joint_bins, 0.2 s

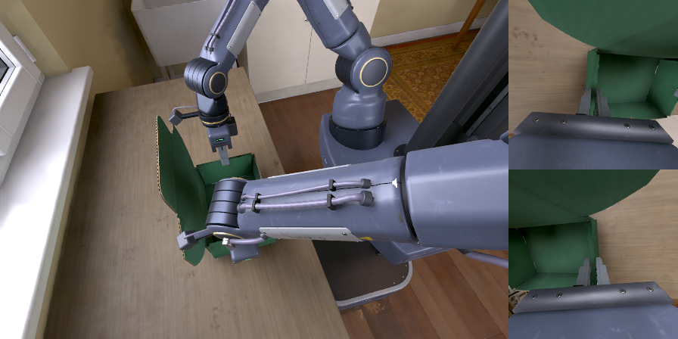R joints 4 35 22 101 -29 53 34, 463 -108 81, 0 16 -99, 0 -99 -16, 10. L joints 1 33 14 101 -20 49 24, 464 116 81, 0 -21 -98, 0 -98 21, 9. Torso joints 480. Base. Camera 460 332 612, -10 -58 -81, -97 24 -5

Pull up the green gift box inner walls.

128 128 128 128 128 128 128 21 146 127 138 130 145 122 107 0 128 128 128 128
